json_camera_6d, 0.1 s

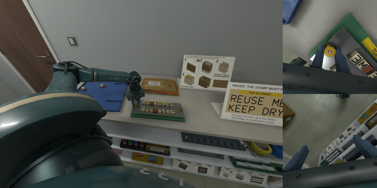R 429 249 47, 0 79 61, -72 -43 55, 110. L -39 75 655, -1 79 61, 91 -24 33, 25. Base. Head 44 38. Camera 1374, 0 -79 -61
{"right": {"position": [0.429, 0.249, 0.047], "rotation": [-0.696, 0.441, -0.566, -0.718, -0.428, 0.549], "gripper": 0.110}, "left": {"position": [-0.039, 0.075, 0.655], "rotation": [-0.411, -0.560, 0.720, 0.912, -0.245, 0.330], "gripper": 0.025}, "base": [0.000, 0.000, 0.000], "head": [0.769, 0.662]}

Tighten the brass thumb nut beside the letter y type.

{"right": {"position": [0.429, 0.249, 0.047], "rotation": [-0.696, 0.441, -0.566, -0.718, -0.428, 0.549], "gripper": 0.110}, "left": {"position": [-0.038, 0.075, 0.655], "rotation": [-0.410, -0.560, 0.720, 0.912, -0.247, 0.328], "gripper": 0.013}, "base": [0.000, 0.000, 0.000], "head": [0.766, 0.662]}
